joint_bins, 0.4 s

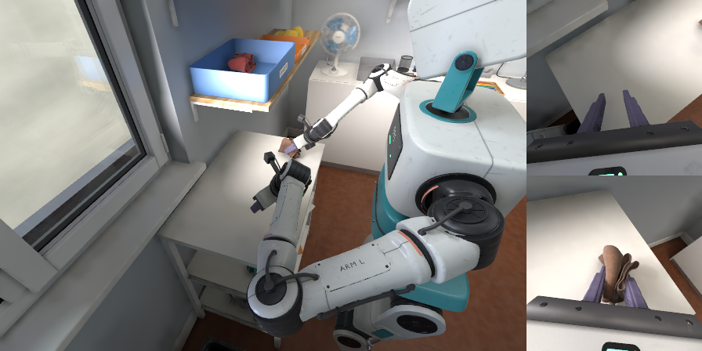R joints 69 70 -105 114 -159 65 104, 490 -421 808, 56 -34 -75, -52 -86 0, 33. L joints 72 36 -85 121 -133 75 60, 472 46 909, 47 -25 -85, -46 -89 0, 40. Torso joints 375. Base. Camera 254 578 1545, 27 -70 -66, -94 -34 -2

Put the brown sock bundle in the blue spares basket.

139 150 137 153 137 134 109 63 128 128 128 128 128 128 128 79 128 128 128 128
